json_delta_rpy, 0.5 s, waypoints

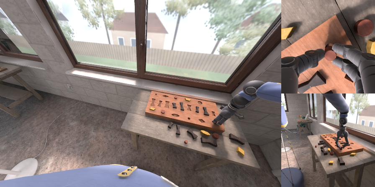R 690 -474 77, 0 0 -100, -82 58 0, 14, tips 0 -18 176, 15 18 177, -15 20 178. Base. Camera 134 16 787, 68 21 -71, 29 -96 -1

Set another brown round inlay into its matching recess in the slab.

{"arm": {"position": {"x": -1.5, "y": -2.2, "z": -2.1}, "rotation": {"roll": 2.4, "pitch": -0.8, "yaw": 0.0}, "grip": 0.00, "thumb": {"thumb_x": 0.0, "thumb_y": 5.5, "thumb_z": -2.2}, "index": {"index_x": 0.0, "index_y": -3.3, "index_z": -1.1}, "middle": {"middle_x": 0.0, "middle_y": -5.1, "middle_z": -2.0}}, "base": {"forward": 0.1, "left": 0.0, "turn_left": 0.0}}
